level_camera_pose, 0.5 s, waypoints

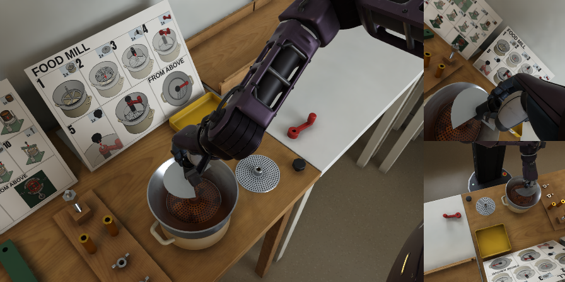R -42 569 379, 0 100 0, -69 0 72, 17, tips 13 25 104, 20 55 105, 4 54 105, -9 36 47, -18 35 43. Base. Camera 804, 0 79 61, 100 0 0
R489642345500600500431500572017t500500500i500500500m500500500r500500500l500500500 B500500500

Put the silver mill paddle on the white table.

R489634345500600500431500572001t505532484i497481492m500486493l501499501
